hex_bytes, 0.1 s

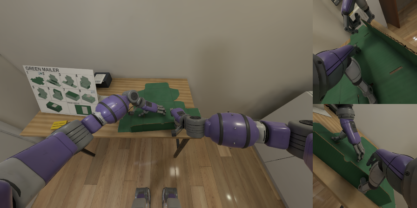R 101 546 302, -4 99 14, -25 -14 96, 29, tips 16 16 107, 16 77 107, 6 44 74, -10 40 66. L -29 600 368, 1 100 5, -100 2 -6, 96, tips 15 37 106, 21 -129 107, 4 -131 108, -13 -131 104. Base. Head 0 52. Camera 1397, 0 79 62, 100 0 0

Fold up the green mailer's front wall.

7F2857821800800800B348008008008008008008008008008008008008008008008008008000007F77F380C800800800800800800800800800800800800800800
